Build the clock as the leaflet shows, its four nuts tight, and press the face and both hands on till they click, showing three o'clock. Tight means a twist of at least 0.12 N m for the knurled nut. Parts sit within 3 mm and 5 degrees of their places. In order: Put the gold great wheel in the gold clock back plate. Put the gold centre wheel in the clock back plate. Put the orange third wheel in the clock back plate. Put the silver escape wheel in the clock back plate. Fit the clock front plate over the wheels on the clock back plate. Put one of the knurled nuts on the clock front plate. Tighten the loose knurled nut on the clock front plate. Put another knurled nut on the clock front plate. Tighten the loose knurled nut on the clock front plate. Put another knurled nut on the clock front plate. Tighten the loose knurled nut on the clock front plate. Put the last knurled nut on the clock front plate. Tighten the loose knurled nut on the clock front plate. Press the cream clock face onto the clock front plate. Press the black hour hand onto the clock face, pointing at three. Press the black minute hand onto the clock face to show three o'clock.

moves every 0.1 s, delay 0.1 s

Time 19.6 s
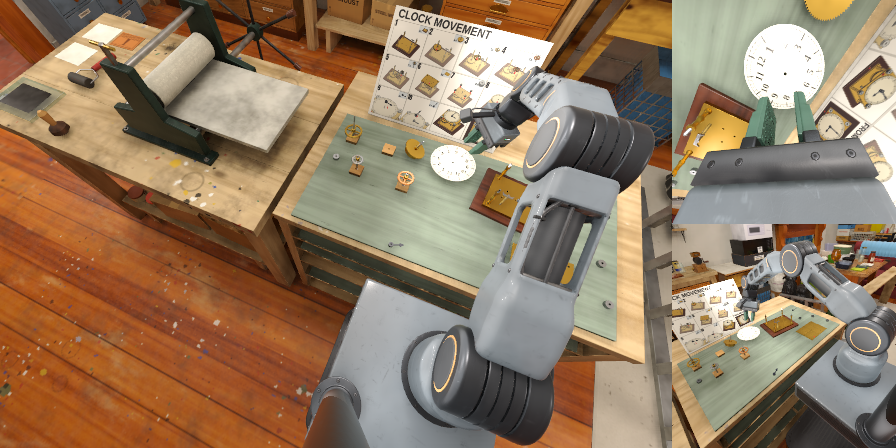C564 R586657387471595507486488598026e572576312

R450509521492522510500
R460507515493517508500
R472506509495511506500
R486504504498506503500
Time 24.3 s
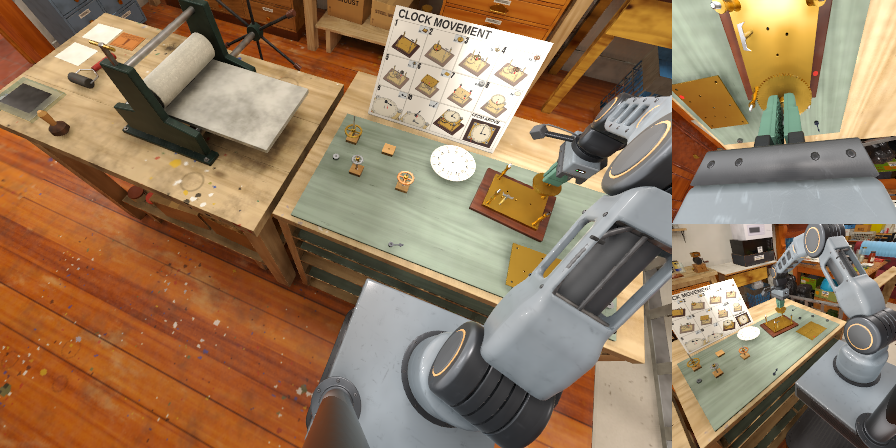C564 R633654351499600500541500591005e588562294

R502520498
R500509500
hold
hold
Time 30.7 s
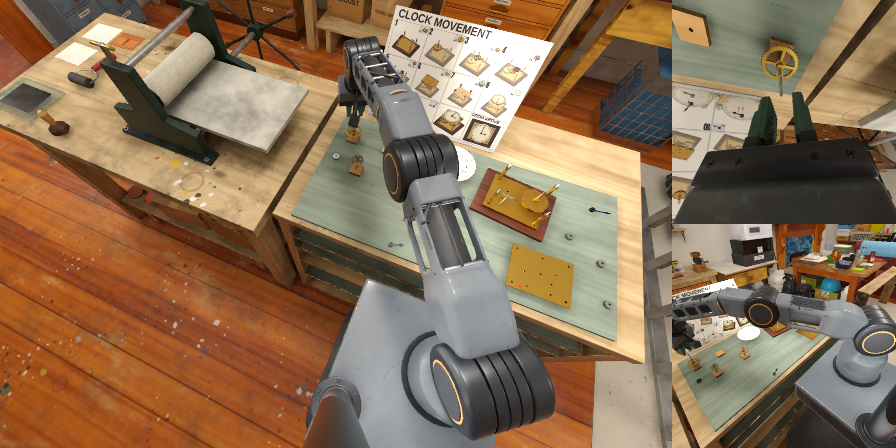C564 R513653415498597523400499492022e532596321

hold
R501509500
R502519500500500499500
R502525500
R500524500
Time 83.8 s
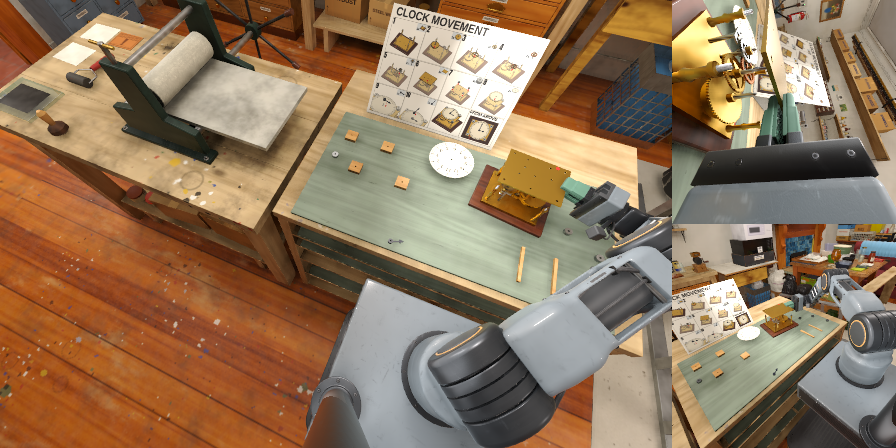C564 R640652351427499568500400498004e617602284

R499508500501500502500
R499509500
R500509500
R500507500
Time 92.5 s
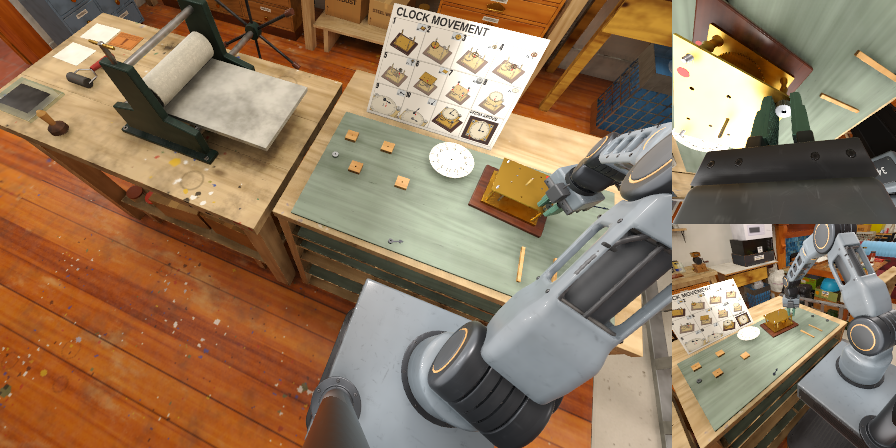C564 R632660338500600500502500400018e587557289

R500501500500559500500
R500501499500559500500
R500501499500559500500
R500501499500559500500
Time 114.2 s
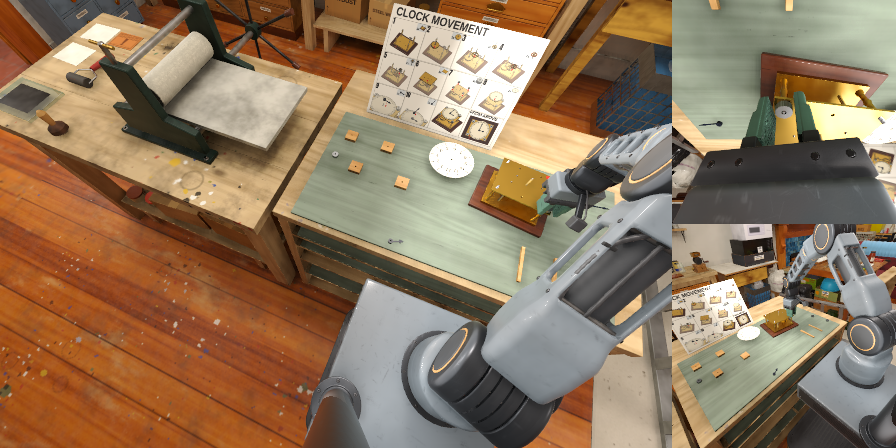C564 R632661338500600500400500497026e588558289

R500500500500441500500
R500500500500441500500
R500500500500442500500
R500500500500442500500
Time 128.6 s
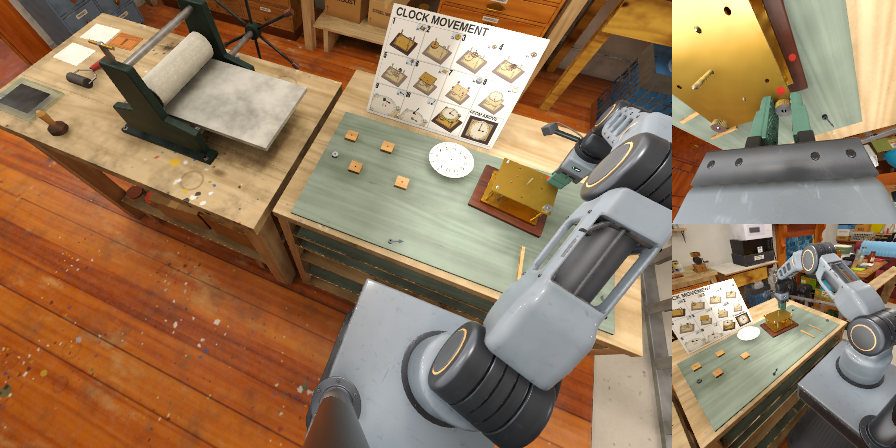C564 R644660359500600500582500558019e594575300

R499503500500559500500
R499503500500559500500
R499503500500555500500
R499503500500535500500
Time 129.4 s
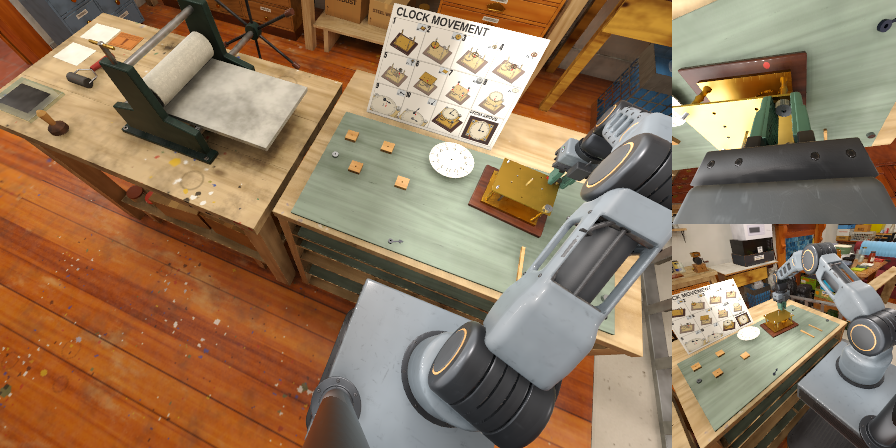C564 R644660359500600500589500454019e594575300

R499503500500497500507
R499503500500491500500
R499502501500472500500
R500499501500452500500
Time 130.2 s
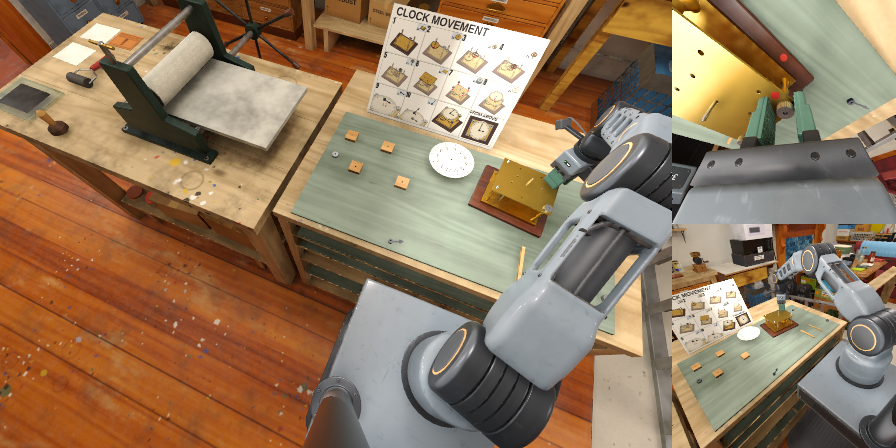C564 R644661359500600500587501548026e594576300

R500500500500441500500
R500500500500442500500
R500500499500442500500
R500499499500441500500
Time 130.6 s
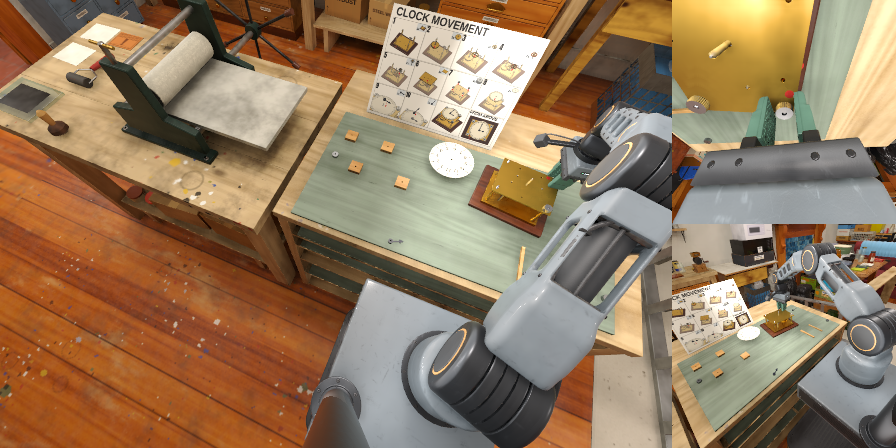C564 R644661359500600500506500600026e594575300

R500499500500441500500
R500500500500442501500
R500500500500441501500
R500500500500441500500
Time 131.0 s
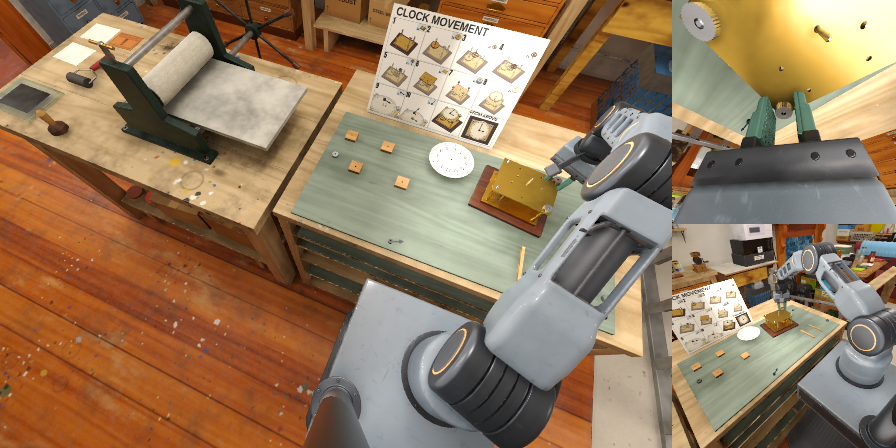C564 R644660359500600500425500566026e594575300

R500500500500442500500
R500500500500442500500
R500500500500441500500
R500500500500441500500
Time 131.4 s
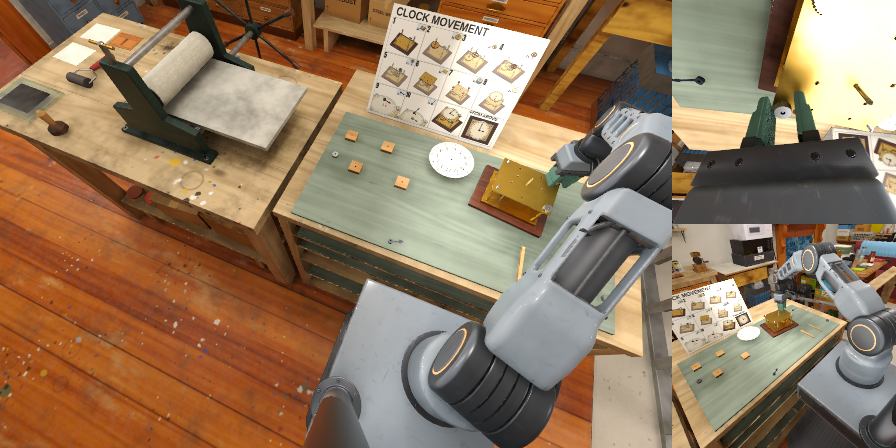C564 R644660359500600500401500483026e594575300

R500500500500441500500
R500500500500441500500
R500500500500442500500
R500500500500442500500
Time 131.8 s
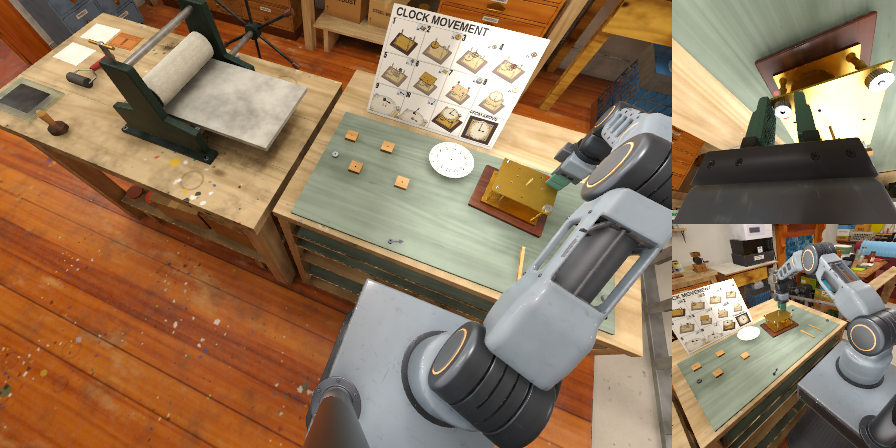C564 R644660359500600500452500412026e594575300

R500500500500441500500
R500500500500446500474
R500500500500469500500
R500500500500497500500
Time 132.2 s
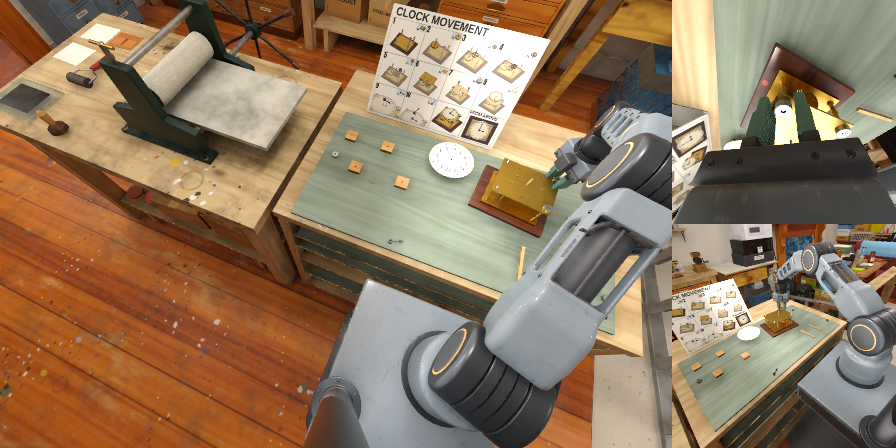C564 R644660359500600500520500402026e594575300

R500500500500527500500
R500500500500549500500
R500500500500557500500
R500500499500558500500
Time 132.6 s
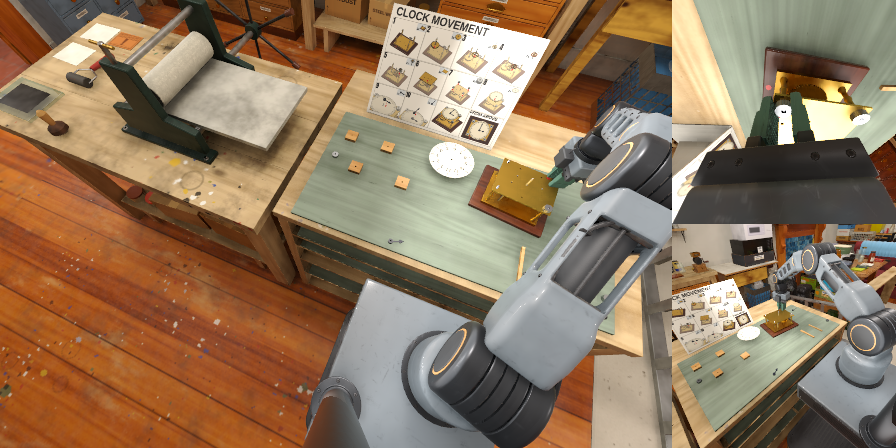C564 R644660359500600500462500408019e594575300

R500500499500559500500
R500500499500559500500
R499500499500559500500
R499500498500559500500
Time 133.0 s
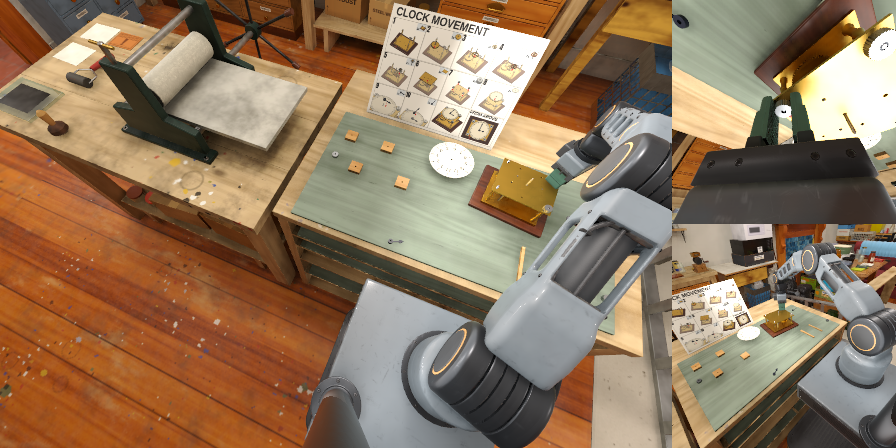C564 R644661359500600501404500473019e594575300

R499500498500559500500
R498500498499558500500
R498500499499558500500
R498500499500559500500
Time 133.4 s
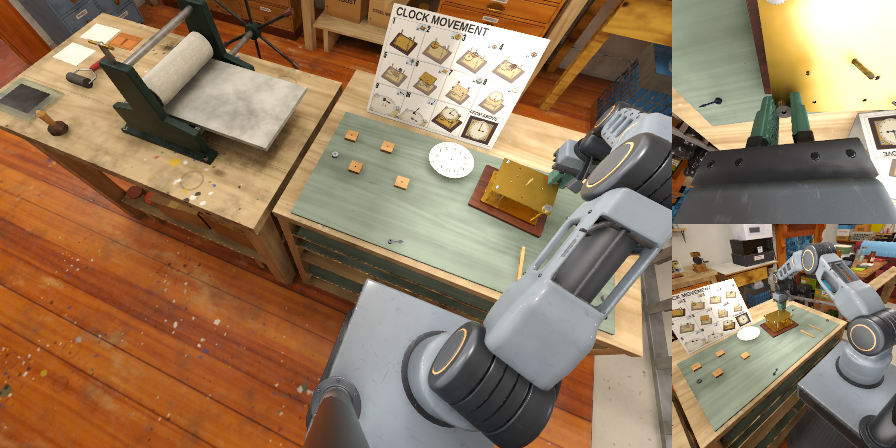C564 R644661359501600500419500558018e594575300

R498500499500559500500
R498500499500559501500
R498500499500559501500
R498500499500558500500
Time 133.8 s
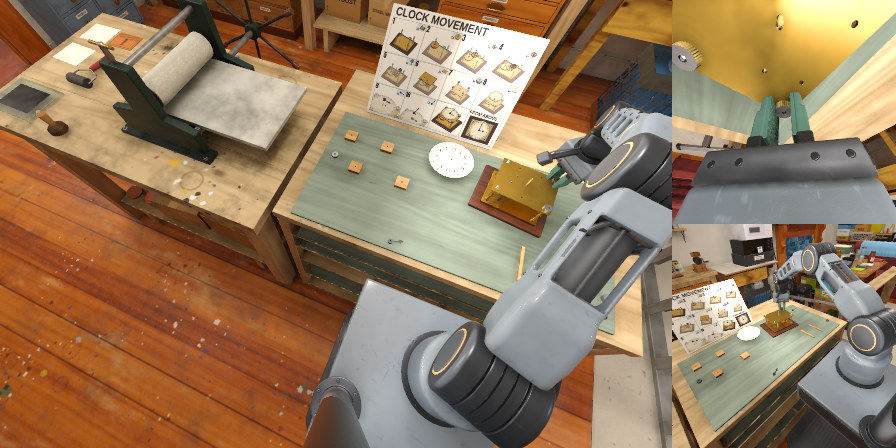C564 R644661359500600500495500600018e594575300

R498501499500558500500
R498501500500559500500
R498501500500559501500
R498501500500559500500
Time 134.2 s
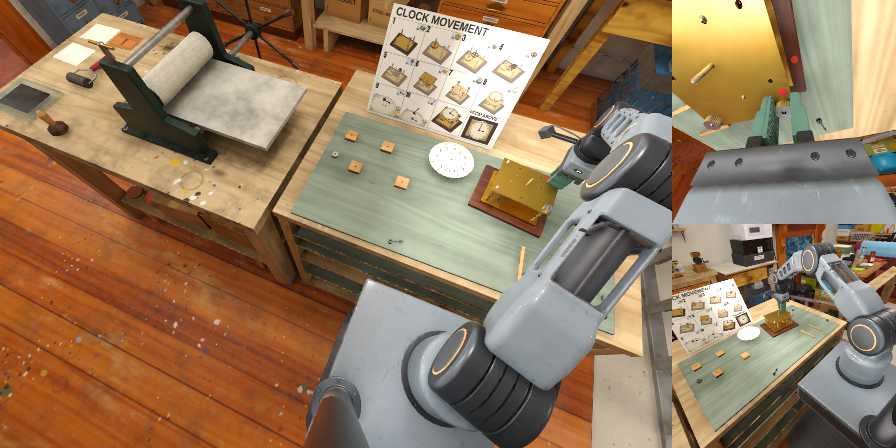C564 R644661359500600500567500574018e594575300

R498501500500559500500
R498501500500558500500
R498501500500558500500
R498501500500555500500
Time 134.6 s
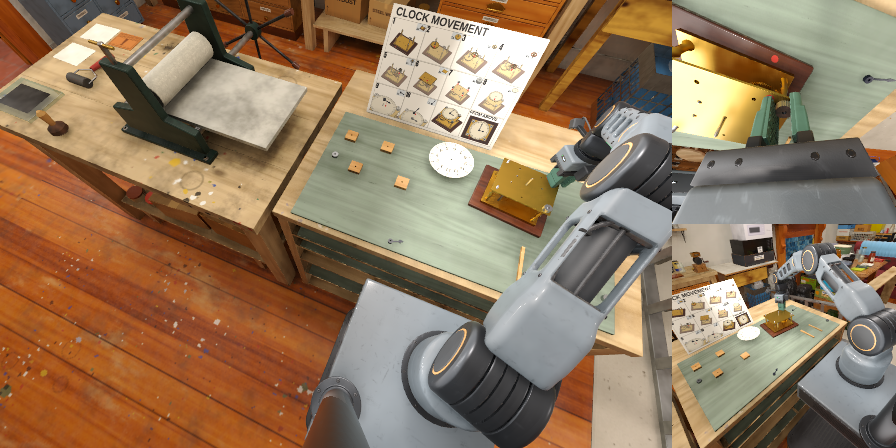C564 R644661359500600500598500483018e594576300

R498501500500534500500
R499501500500511500500
hold
R499501500500500500500
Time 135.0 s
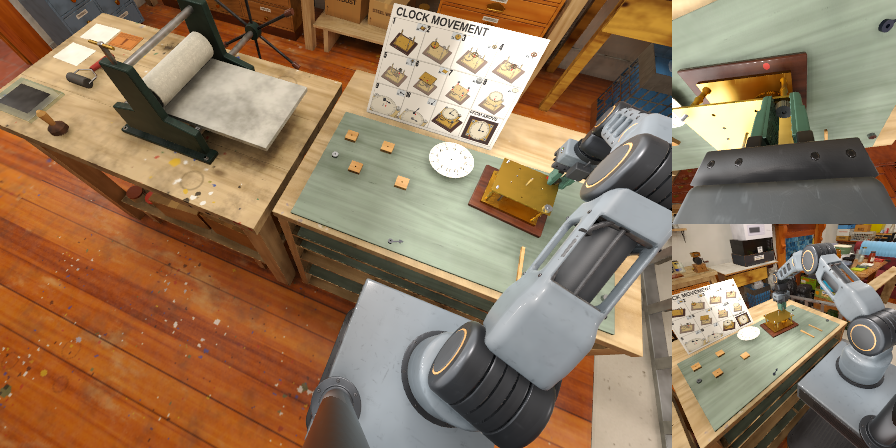C564 R644661359500600500588500453018e594576300

hold
R498501500500499500514
R498501500500497500508
R498501500500490500500
R499501500500470500500
R500499500500451500500
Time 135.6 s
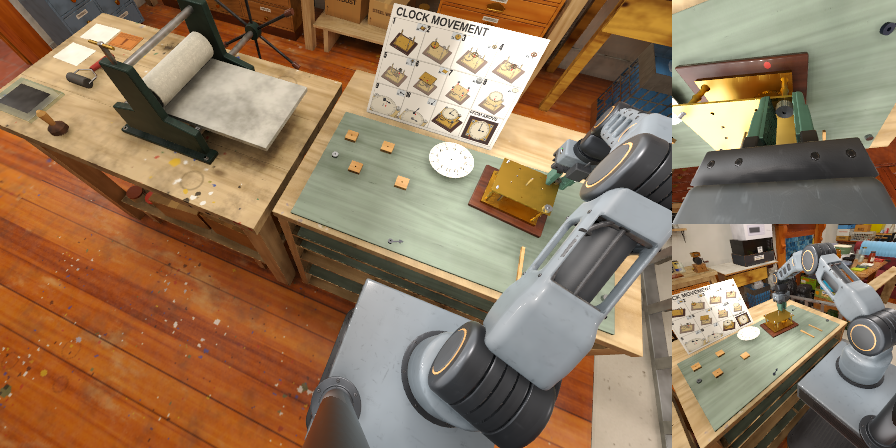C564 R644661359500600500594500465026e594576300

R500499500500443500500
R500500500500442500500
R500500500500441500500
R500500500500441501500
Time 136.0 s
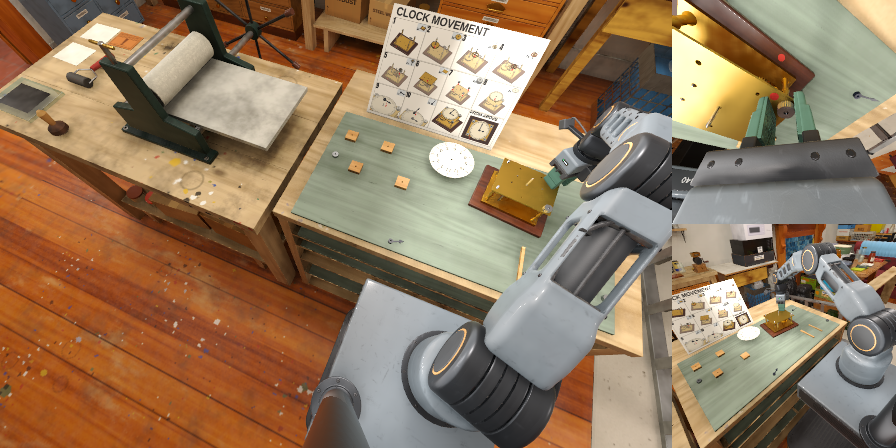C564 R644661359500600500588500548026e594575300

R500500500500442501500
R500500500500442500500
R500500500500441500500
R500500500500441500500
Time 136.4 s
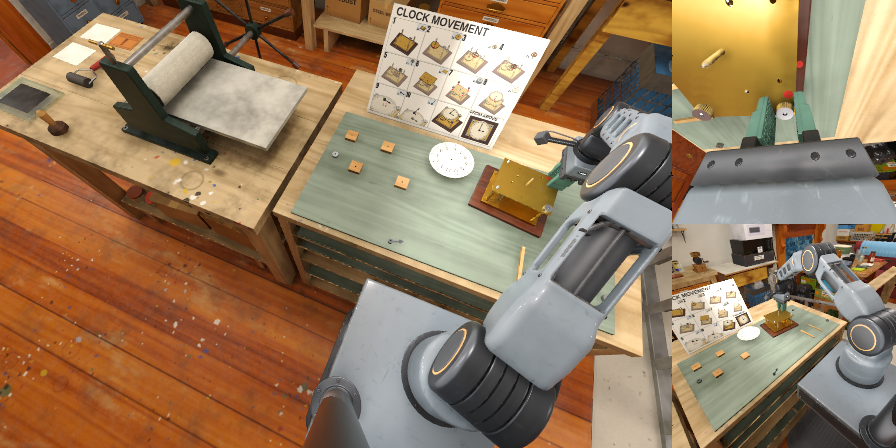C564 R644661359500600500517500599026e594575300

R500500500500441500500
R500500500500441500500
R500500500500442500500
R500500500499442500500
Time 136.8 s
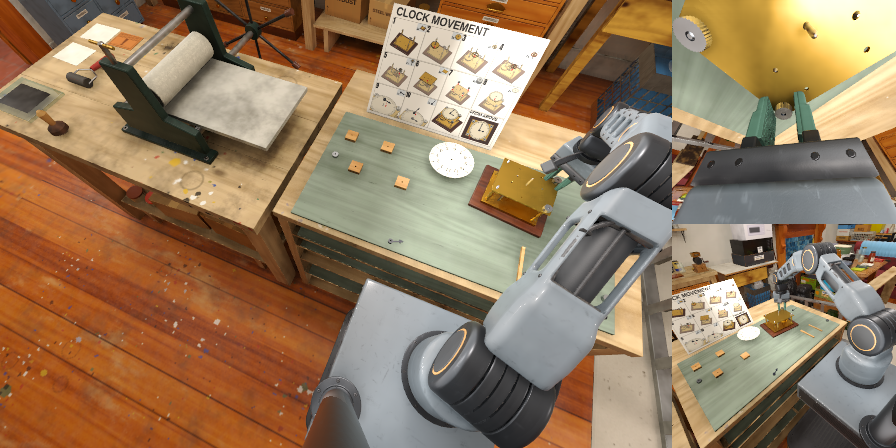C564 R644661359500600500433500574026e594575300

R500500500499441500500
R500500500500441501500
R500500500500441501500
R500500500500442500500
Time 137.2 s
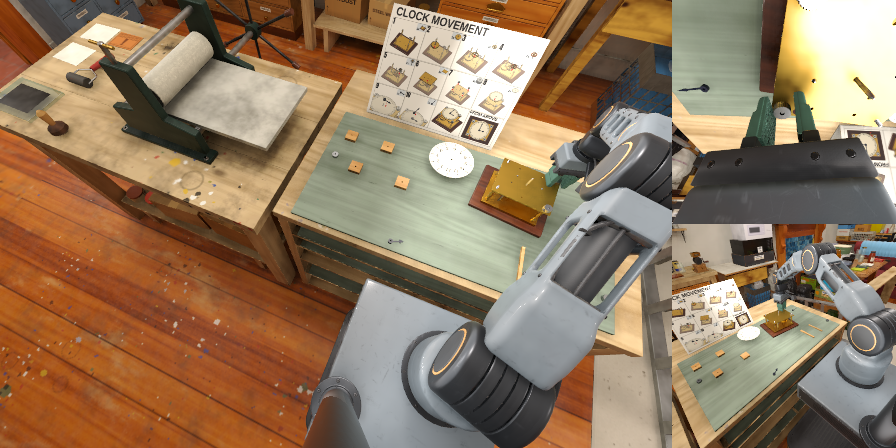C564 R644661359500600500400500494026e594575300

R500500500500442500500
R500500500500441500500
R500500500500441500500
R500500500500441500500
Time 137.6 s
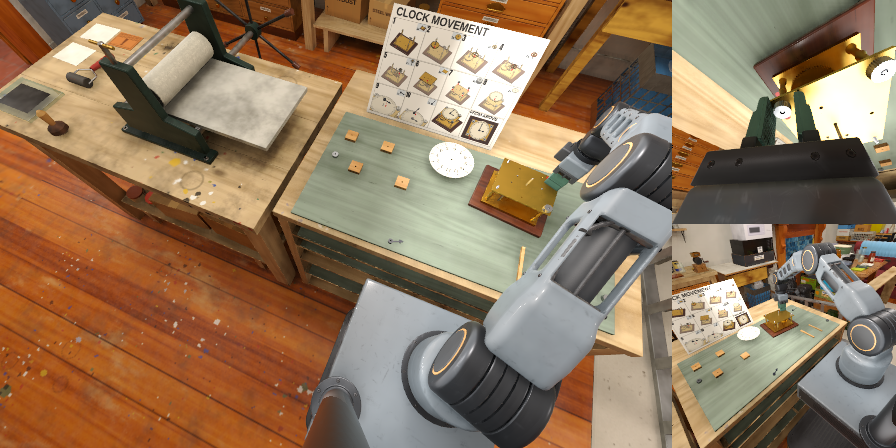C564 R644661359500600500443500418026e594575300

R500499500500441500500
R500500500500446500474
R500500500500469500500
R500500500500498500500
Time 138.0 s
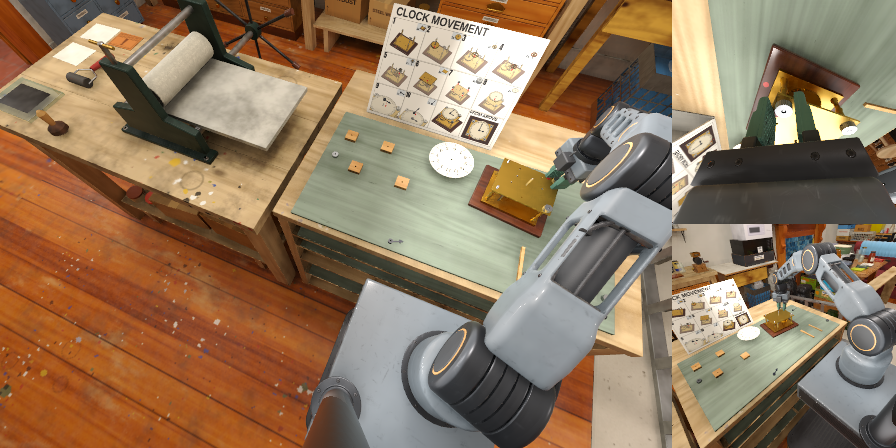C564 R644661359500600500520500402026e594575300

R500500500500527500500
R500500500500548500500
R500500500500557500500
R500500499500559500500
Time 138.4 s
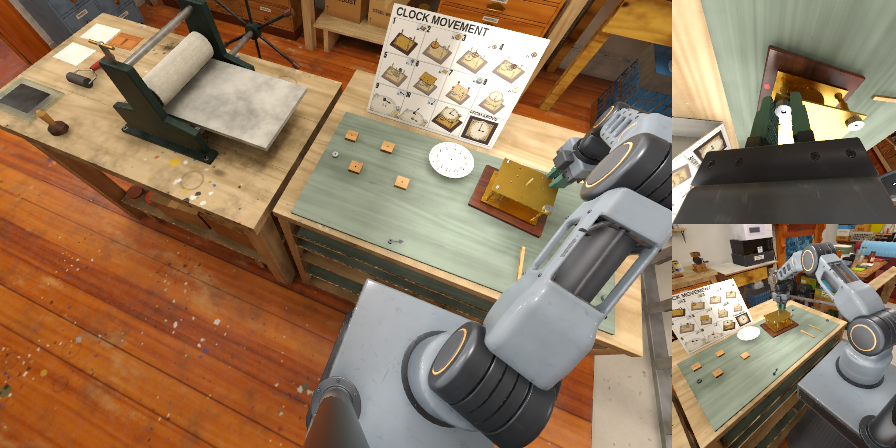C564 R644661359500600500472500404018e594575300

R500500499500559500500
R500500499500559500500
R499500499500559500500
R499500498500559500500
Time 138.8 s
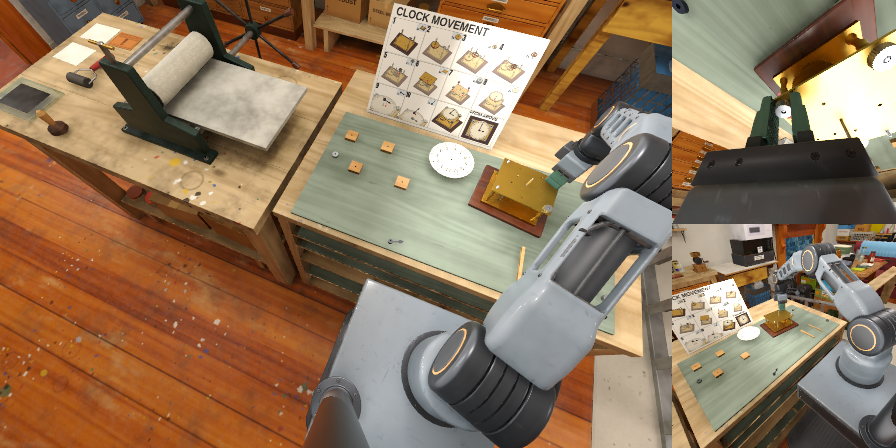C564 R644661359500600500407500462018e594575300

R499500498500559500500
R499500499500559500500
R498500499500558500500
R498500499500558501500
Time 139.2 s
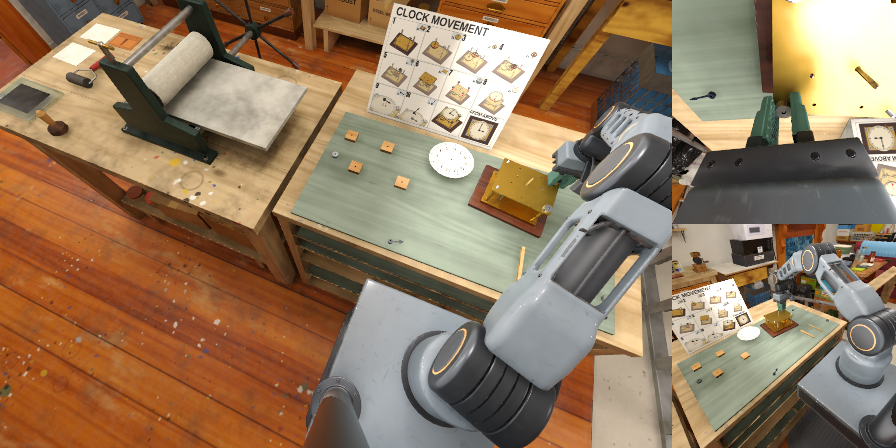C564 R644661359501600500413500549018e594575300

R498500499500559501500
R498500499500559501500
R498500499500559500500
R498500499500559500500
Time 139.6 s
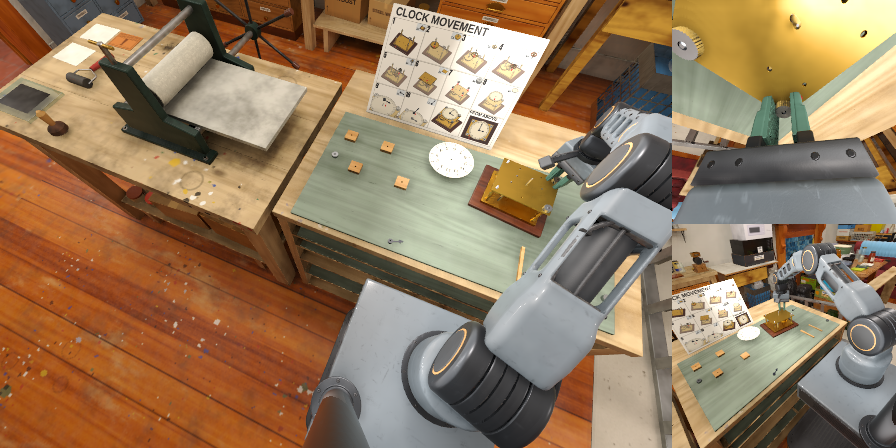C564 R644661359500600500484500599018e594575300

R498500499500558501500
R498500500500558501500
R498500500500559500500
R498500500500559500500
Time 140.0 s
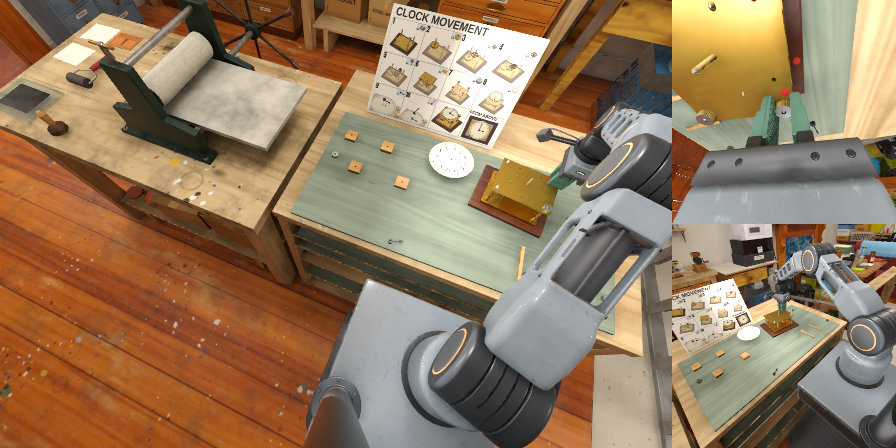C564 R644661359500600500567500574018e594576300

R498500500500559500500
R498500500500559500500
R498500501500558500500
R498500501500554500500
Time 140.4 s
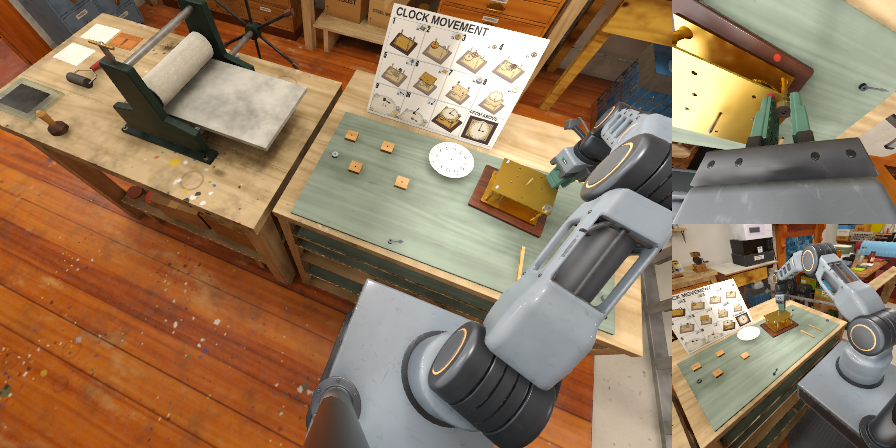C564 R644661358500600500600500493018e594576300

R499500501500534500500
R499500501500512500500
hold
hold
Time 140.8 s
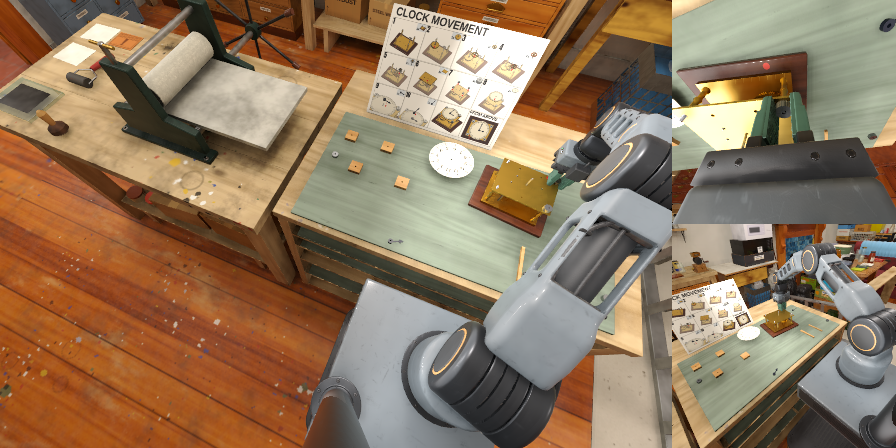C564 R644661359500600500588500453018e594576300

R499500501500497500515
R499500501500490500508
R499500501500470500500
R499500501500451500500
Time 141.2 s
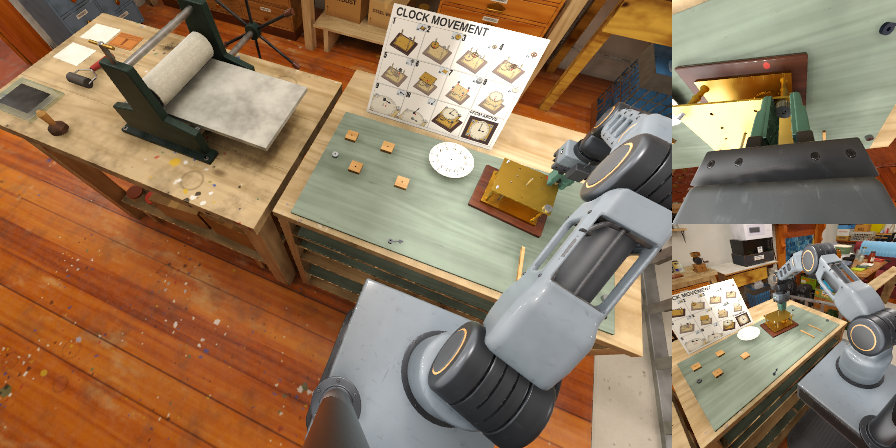C564 R644661359500600500593500464018e594576300

R499500500500442500500
R500500500500441500500
R500500500500441500500
R500500500500441500500
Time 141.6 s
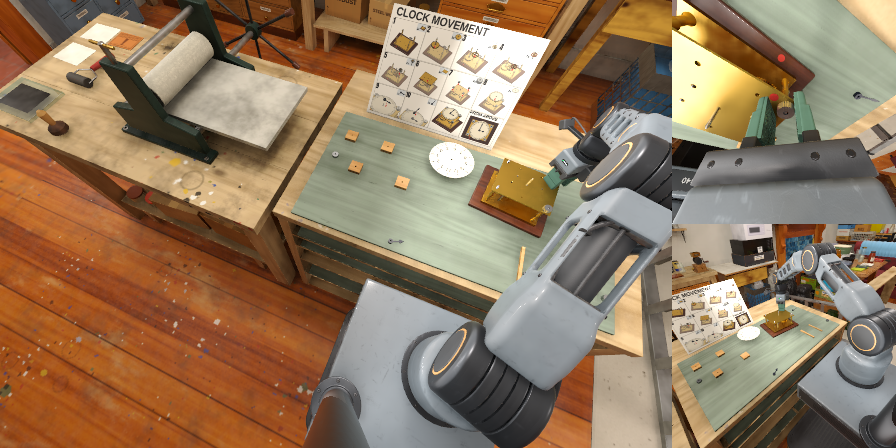C564 R644661359500600500588500548026e594575300

R500500499500441500500
R500500500500441501500
R500500500500441501500
R500500500500442500500
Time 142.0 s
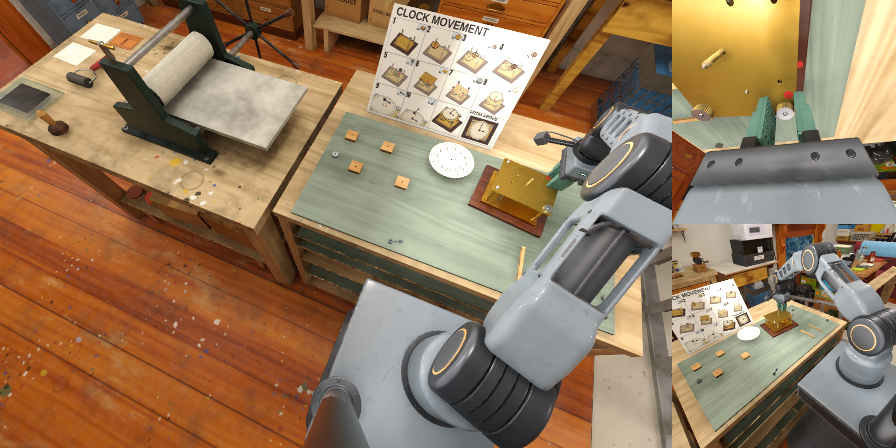C564 R644661359500600500516500599026e594575300

R500500500500442500500
R500500500500441500500
R500500500500441500500
R500500500500441500500
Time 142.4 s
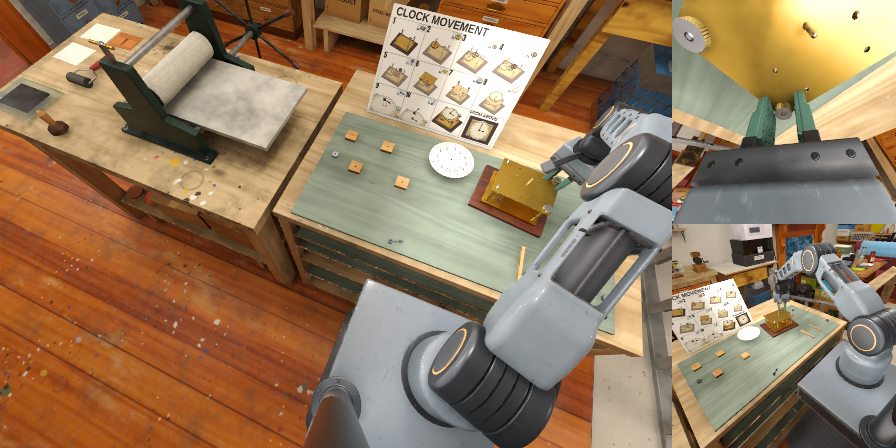C564 R644661359500600500433500574026e594575300

R500500500500441500500
R500500500500442500500
R500500500500442500500
R500500500500441500500
